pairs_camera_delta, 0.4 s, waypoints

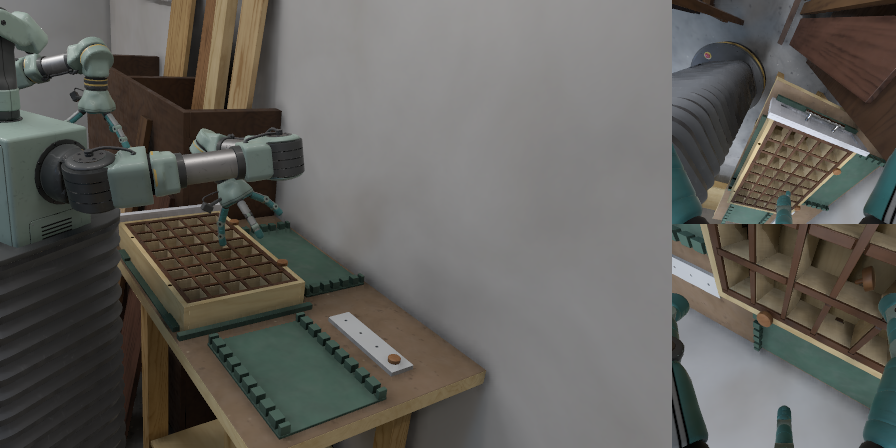R -206 18 1466, 43 87 24, -28 -12 95, 142, tips 0 -95 138, 83 48 139, -82 48 139. L -660 -225 1608, -10 93 36, 0 -37 93, 142, tips 0 109 127, 95 -55 129, -95 -55 129. Base. Camera 715, 11 -92 -37

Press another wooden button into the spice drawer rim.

R: position x=+0 y=+7 z=+2 rotation rx=+0.0 ry=-0.3 rz=+0.7 thumb thumb_x=+0 thumb_y=+0 thumb_z=+0 index index_x=+0 index_y=+0 index_z=+0 middle middle_x=+1 middle_y=+0 middle_z=+0 | L: position x=+0 y=+0 z=+0 thumb thumb_x=+0 thumb_y=+0 thumb_z=+0 index index_x=+1 index_y=-1 index_z=-1 middle middle_x=-1 middle_y=-1 middle_z=-1 | base forward=+0 left=+0 turn_left=+0.0
